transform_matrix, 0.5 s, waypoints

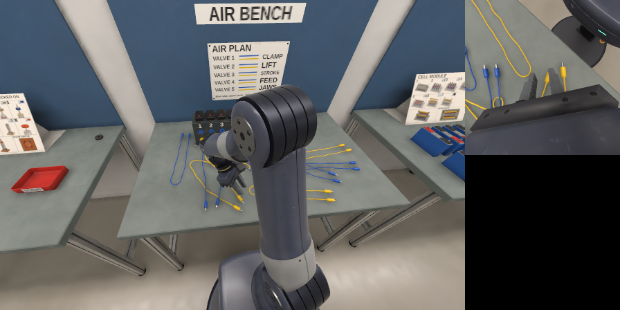R 380 67 84, -25 -44 -86, -86 50 -1, 26. Base. Camera 21 145 657, 69 -8 -72, -11 -99 0
matrix: -0.442 -0.863 -0.245 0.380 -0.743 0.505 -0.439 0.067 0.502 -0.011 -0.865 0.084; gripper: 0.026
base: 0.000 0.000 0.000

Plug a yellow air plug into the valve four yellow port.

matrix: -0.549 -0.772 -0.321 0.343 -0.668 0.636 -0.385 0.096 0.502 0.003 -0.865 0.064
